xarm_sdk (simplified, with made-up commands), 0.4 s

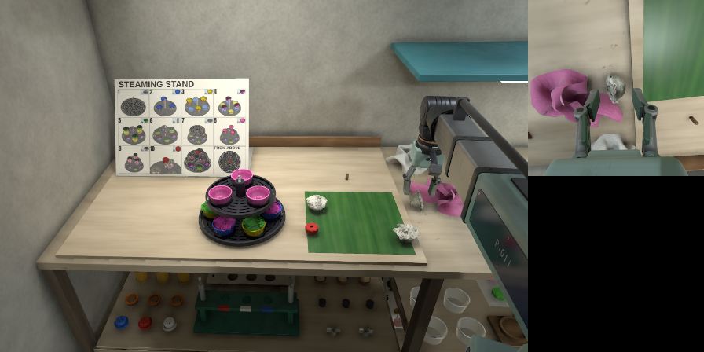R 239 -658 857, 0 0 -100, 97 26 0, 53. Base. Camera 272 268 1456, 35 -76 -55, -91 -40 -3
arm.set_servo_cartesian([239.1, -658.0, 857.0, 179.8, 0.1, 104.9])
arm.set_gripper_position(473)
base.move(0.0, 0.0, 0.0)

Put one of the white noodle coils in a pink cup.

arm.set_servo_cartesian([239.8, -658.5, 840.3, 179.7, 0.1, 104.9])
base.move(0.0, 0.1, 0.0)
